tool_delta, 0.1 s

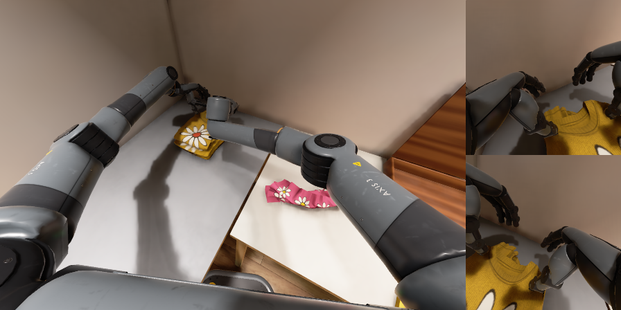R -45 495 625, -17 93 32, 47 -21 86, 74, tips 16 1 124, 28 92 125, 6 92 125, -17 92 121. L -141 477 683, 38 92 4, -45 22 -87, 74, tips 17 -2 124, 28 -92 125, 6 -92 125, -17 -92 121. Base. Camera 1372, 0 78 63, 100 0 0

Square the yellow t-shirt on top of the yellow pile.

R501505497495501499507t500496500i500504500m500504500r500504500 L500496501506500502507t500504500i500495500m500495500r500496500 B500500500
